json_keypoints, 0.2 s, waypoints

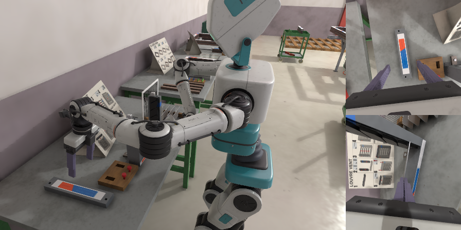R 450 7 80, 82 -1 -57, -57 0 -82, 1. L 580 399 173, 20 0 -98, 0 -100 0, 95. Base. Camera 47 966 772, 26 -84 -47, -95 -30 2
{"right": {"points": [352.3, 7.4, 148.6, 456.6, 6.7, 88.3, 444.4, 6.8, 71.0]}, "left": {"points": [556.4, 398.9, 291.0, 580.2, 341.9, 173.2, 580.5, 456.8, 173.6]}, "base": [0.0, 0.0, 0.000]}

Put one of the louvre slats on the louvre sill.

{"right": {"points": [356.8, 7.2, 144.6, 460.7, 6.6, 83.8, 449.2, 6.7, 67.4]}, "left": {"points": [556.8, 399.1, 291.2, 580.5, 342.0, 173.3, 580.7, 456.9, 173.8]}, "base": [0.1, 0.0, 0.000]}
